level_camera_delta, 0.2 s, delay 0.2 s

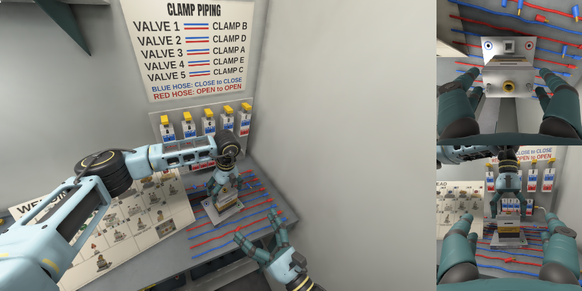R 112 466 204, -51 -7 86, 86 0 51, 112, tips 19 -66 131, 19 66 131, -19 66 131, -19 -66 131. L 24 492 348, 0 100 1, 85 0 52, 96, tips 19 56 131, 19 -56 131, -19 -56 131, -19 56 132. Base. Camera 1477, 0 62 78, 100 0 0

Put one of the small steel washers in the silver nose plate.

R500500500t500500500i500500500m500500500r500500500 L498466497500500500490t500493501i500509501m500510501r500492501 B500500500
